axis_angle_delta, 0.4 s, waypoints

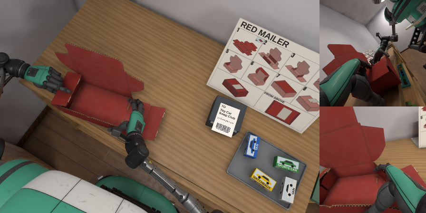R 408 172 54, 10 76 -64, 99 -14 -2, 96, tips 15 -21 117, 24 113 120, 2 126 114, -13 120 113, -28 111 98. L 389 418 68, 9 -65 -76, -11 75 -65, 64, tips 15 7 124, 15 -101 125, 6 -44 74, -10 -41 66, -22 -40 59. Base. Camera 200 -77 960, 31 13 -94, 43 -90 2

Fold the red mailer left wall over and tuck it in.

right position: -0.2 0.0 -0.3; rotation: 0.70 0.60 0.37 0.3; thumb: -0.1 0.1 0.1; index: -0.2 0.3 -0.1; middle: 0.2 -0.7 0.3; ring: 0.0 0.0 0.0; little: 0.0 0.0 0.0
left position: 0.2 -0.1 0.5; rotation: -0.70 -0.71 0.00 1.0; gripper: 4.5; thumb: 0.0 -1.2 0.0; index: 0.0 1.6 0.1; middle: 0.0 0.1 0.0; ring: 0.0 0.0 0.0; little: 0.1 0.0 0.1
base: 0.0 0.0 0.0
